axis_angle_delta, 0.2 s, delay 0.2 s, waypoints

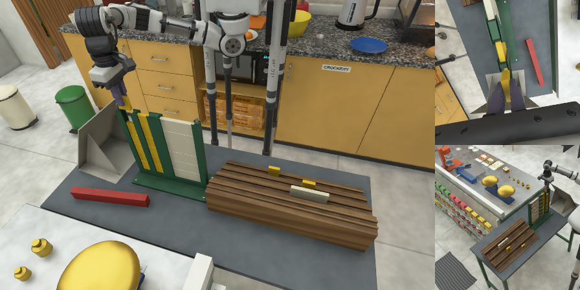R 710 -196 355, 0 0 -100, 100 0 0, 11. Base. Camera 1222 302 803, -65 -27 -71, -32 95 -6

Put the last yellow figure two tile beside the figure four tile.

position: -0.1 0.1 -0.5; rotation: 0.08 -0.65 0.75 0.6; gripper: 0.0
